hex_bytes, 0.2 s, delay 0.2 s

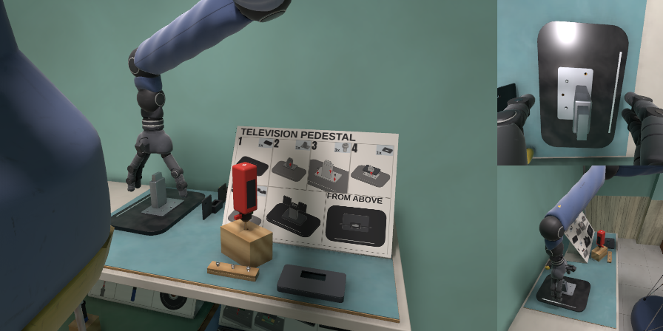R -277 382 1032, -2 100 0, -93 -2 36, 150, tips 0 -88 178, 15 84 179, -15 84 179. Base. Camera 1290, 0 29 96, 100 1 0

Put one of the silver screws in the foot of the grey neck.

A1D7598327F97F388B38D80083C80480079180480078C804800800800
